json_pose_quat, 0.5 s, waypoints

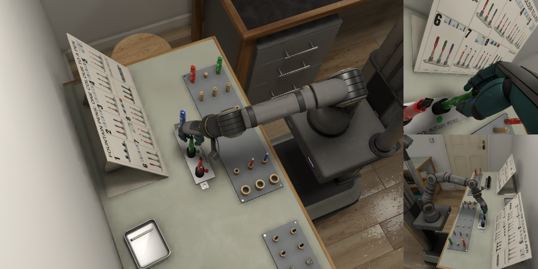R 562 -23 964, -1 0 -100, 66 -75 -1, 20, tips 13 24 104, 18 57 105, 4 55 105. Base. Camera 776 476 2148, -19 -39 -90, -92 38 3
{"arm": {"position": [0.562, -0.023, 0.964], "rotation": [0.003, -0.936, -0.353, 0.004], "gripper": 0.020, "thumb": [0.013, 0.024, 0.104], "index": [0.018, 0.057, 0.105], "middle": [0.004, 0.055, 0.105]}, "base": [0.000, 0.000, 0.000]}

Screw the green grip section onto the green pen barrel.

{"arm": {"position": [0.559, -0.021, 0.964], "rotation": [0.003, -0.712, -0.703, 0.001], "gripper": 0.019, "index": [0.018, 0.056, 0.105]}, "base": [0.000, 0.000, 0.001]}
